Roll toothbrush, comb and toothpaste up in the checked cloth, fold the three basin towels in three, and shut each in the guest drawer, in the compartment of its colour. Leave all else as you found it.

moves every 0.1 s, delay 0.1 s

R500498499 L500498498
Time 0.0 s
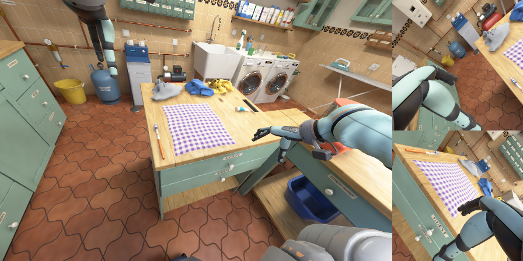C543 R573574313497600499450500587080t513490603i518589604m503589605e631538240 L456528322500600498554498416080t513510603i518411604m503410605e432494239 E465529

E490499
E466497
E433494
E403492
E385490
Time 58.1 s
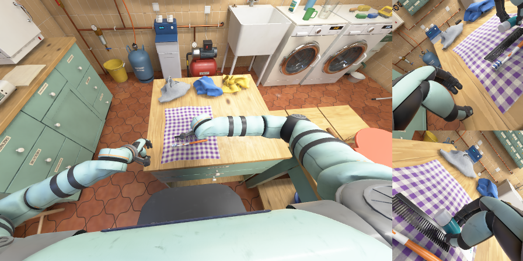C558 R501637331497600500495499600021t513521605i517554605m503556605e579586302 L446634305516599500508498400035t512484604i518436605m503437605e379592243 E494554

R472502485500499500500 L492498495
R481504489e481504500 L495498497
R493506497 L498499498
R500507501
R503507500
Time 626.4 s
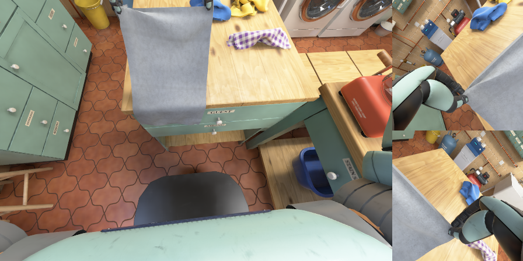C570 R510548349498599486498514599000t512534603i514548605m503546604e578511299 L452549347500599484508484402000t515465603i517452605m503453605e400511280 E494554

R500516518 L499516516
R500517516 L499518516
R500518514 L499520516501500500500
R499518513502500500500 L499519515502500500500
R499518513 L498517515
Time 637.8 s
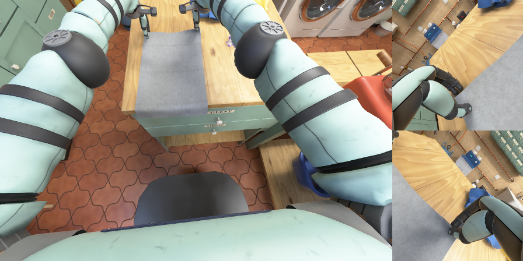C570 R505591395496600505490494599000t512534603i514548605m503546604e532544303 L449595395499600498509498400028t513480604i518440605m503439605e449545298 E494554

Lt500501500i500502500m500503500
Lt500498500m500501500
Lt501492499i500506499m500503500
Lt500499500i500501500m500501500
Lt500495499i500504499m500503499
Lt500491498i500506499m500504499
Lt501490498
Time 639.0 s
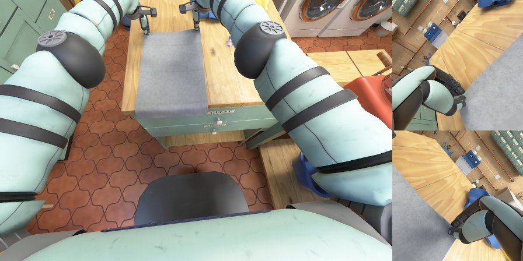C570 R505591395496600505490494599000t512534603i514548605m503546604e532544302 L449596395499600498509498400002t513465601i517450604m503450603e446545298 E494554

Lt501493498i500508498m500501501
Lt501495499
Lt500496499i500507498
Lt501494498i500509497m500503499
Lt501489496i500512496m500505499
Lt502485494i499514495m500506498
Lt503478489i499519492m501508497e495502500
L501501494t503477487i498521490m501508496
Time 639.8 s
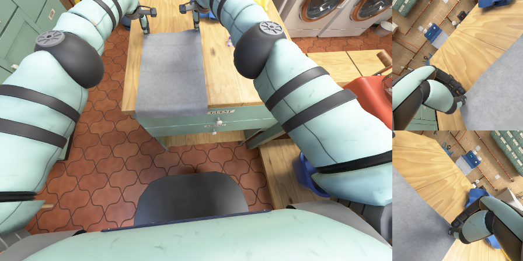C570 R505591395496600505490494599000t512534603i514548605m503546604e532544302 L449596395499600499509499400001t514464602i518450605m503452604e446546298 E494554

Lt504476487m501508496
hold
Li500522490m500508497
Lt502476486m500509496
hold
L500501495t503475486i499523489
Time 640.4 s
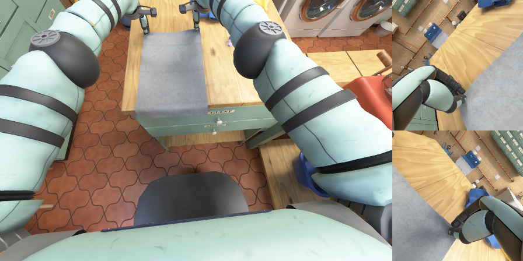C570 R505591395496600505490494599000t512534603i514548605m503546604e531544302 L449596395499600499509499400000t514463602i517451605m504454604e444546298 E494554

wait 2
Lm500509496
R501496496e514501505 L500497496501500500500t502477487i499522490m500508496
R501495495501502500500e532500511 L501493494503500500500t502478489i499521491m501508497e473494500
R502496493502504500500e535500510 L501491492504500501500t502480490i499520491m501507497e462491499
R502496491502504500500e523501506 L499492490503501501500i498519491
R502495492501503501500 L500489491503501500500t501484492i498513493
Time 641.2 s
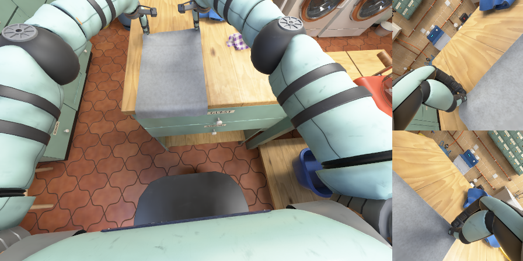C570 R505590395497600507493493599000t512534603i514548605m503546604e542543305 L449594394498600502509502400000t514459601i518457604m504456604e434543297 E494554

R502495494501503501500 L500487492504500500500t502485493i498513494
R502496495501503500500 L499490494t502486493i498512495
hold
Li500514493
Lt503485492
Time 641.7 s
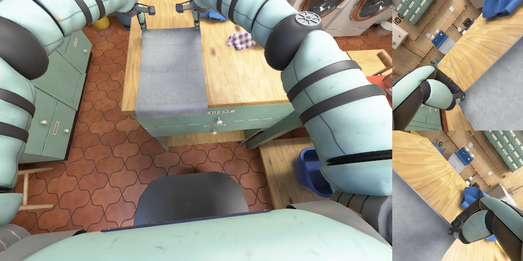C570 R505589393497600509498491600000t512534603i514548605m503546604e548542306 L449589393498600507508507401000t513459601i514455605m503456604e426539297 E494554

hold
hold
R502491491501500500500 L501491493502501500500
R502485486 L501484488503502500500
R502483484502501501500 L500481485502502500500
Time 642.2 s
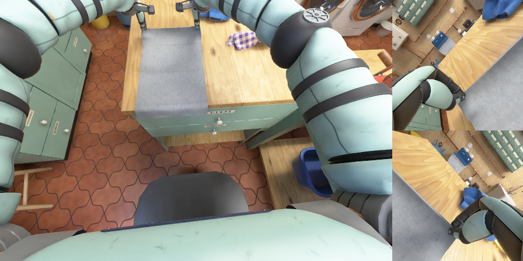C570 R506587391497599510498490599000t512534603i514548605m503546604e550541306 L449587391498600509507509401000t513458601i515456605m503456604e424538296 E494554

R501483484 L500481486502502500500
R501483485501501500500 L501482487502502500500
R502484486501501500500 L501485487502502500500
R502486485502500500500 L501487485503502500500
R503488482504500500500 L501488483503501500500e487490493
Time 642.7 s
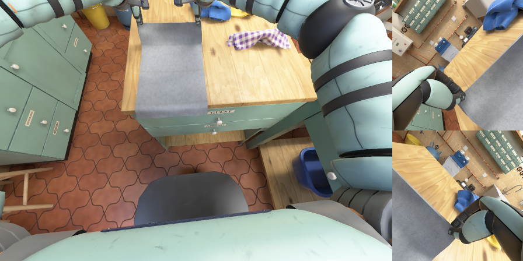C570 R506579384496599513500487599000t512534603i514548605m503546604e561536307 L450579385498599514503514401000t513458601i515456605m503456604e413531292 E494554

R502489481504500501500 L501488482504501500500
R501489482504499501500 L502488482504501500500
R500489483504499500500 L502488483504500500500
R500490481504499500500 L501489482504500500500
R501492478505499501500 L500492479505501500500
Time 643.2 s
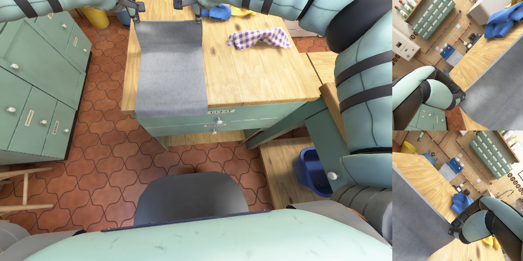C570 R506573375496597522499478598000t512535603i514548605m503546605e571532305 L450573376499598522502522402000t513458601i515456605m503456604e405525287 E494554

R502494475506499501500e514495496 L501494477506501500500
R502495474506499500500 L501495475506501501500
R502495474506499500500i503483493 L501496475506501501500
R503500475506499501500 L501501476506501500500
R503504476506499501500 L502504477506501500500
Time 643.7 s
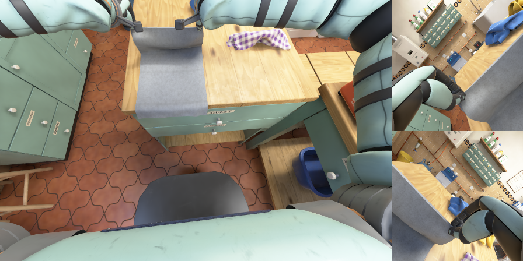C570 R506572363494594534497466594000t513535603i517549605m503547605e579530303 L450571364499594534500534406000t513458601i515456605m503456604e396525281 E494554

R503505476506499500500 L503505476506501500500
R503504476506499500500m500493496 L502505475506501500500
R501506478505500501500 L502506479506501500500e493506495
R500508482504500501500e501506500 L503507483505501500500
R501509485504499500500e501506500 L502507484504501500500
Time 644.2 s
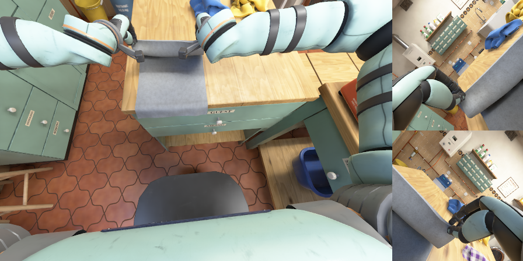C570 R507575351492589544497455589000t515535603i520548606m503547605e584533302 L451574352500589545499545411000t513458601i515456605m503456604e389528277 E494554

R501509484505499500500e501509500 L501507483504501500500
R501511483504499501500e501512501 L502508484504500500500
R501509484504499501500 L503508485504500500500
R502510486504500500500 L502510486504501500500
R501509487504500500500 L501510487504501500500
